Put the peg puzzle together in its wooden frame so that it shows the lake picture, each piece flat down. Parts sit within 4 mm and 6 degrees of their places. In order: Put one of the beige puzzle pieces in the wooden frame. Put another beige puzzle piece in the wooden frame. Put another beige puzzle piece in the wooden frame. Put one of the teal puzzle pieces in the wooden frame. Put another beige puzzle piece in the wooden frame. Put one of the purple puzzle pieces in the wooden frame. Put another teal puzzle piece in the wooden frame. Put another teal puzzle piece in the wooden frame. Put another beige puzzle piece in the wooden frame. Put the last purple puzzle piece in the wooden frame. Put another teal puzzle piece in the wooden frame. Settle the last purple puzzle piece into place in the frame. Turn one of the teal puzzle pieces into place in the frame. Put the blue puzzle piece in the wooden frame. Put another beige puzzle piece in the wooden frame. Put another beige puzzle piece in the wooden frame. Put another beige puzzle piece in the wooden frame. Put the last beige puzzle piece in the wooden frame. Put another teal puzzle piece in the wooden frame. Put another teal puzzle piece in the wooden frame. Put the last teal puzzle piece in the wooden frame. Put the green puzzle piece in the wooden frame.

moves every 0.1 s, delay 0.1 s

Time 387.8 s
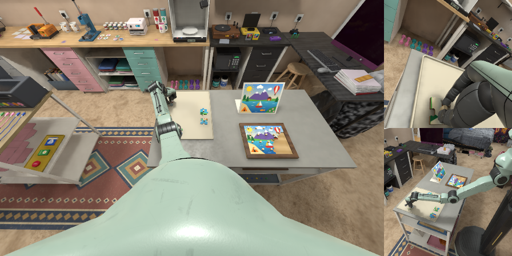C557 R456689432500600502544498590001t520540649i522568651m508553590r486548580e469626321 E500557

R499495501t501510497i502490496m500500496r500500496
R499491501t501514496i502488495
R499488500m500500496r500500496
R504486496500498500500t502513496i502487495m500500496r500500497
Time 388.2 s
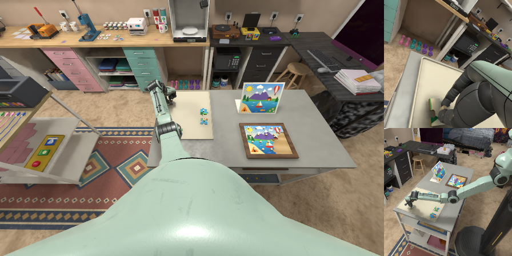C557 R456685432500600502544498590000t519541648i522566650m508553586r486548576e469626321 E500557

R511486491500495500500r500500497
R520490484499494500500m500500496r500501497
R527494478499494500500
R531497474499495500500m500500496r500501497
